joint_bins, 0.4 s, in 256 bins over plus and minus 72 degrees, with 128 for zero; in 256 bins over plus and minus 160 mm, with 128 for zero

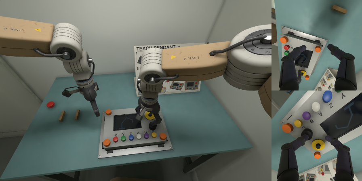R joints 101 -10 -113 76 -69 16 117, 384 -28 83, 0 -1 -100, 50 87 -1, 48, tips 0 -32 146, 0 32 147. L joints 111 22 -116 98 -70 16 14, 404 209 129, -2 0 -100, 87 50 -1, 61, tips 0 39 146, 0 -38 147. Torso joints 536. Base. Camera 101 7 567, 69 4 -72, 7 -100 0

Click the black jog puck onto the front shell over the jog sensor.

127 137 129 144 129 121 133 98 128 128 128 128 128 128 128 128 128 128 128 128 128 124 128 128 128 128 128 128 128 128 128 128
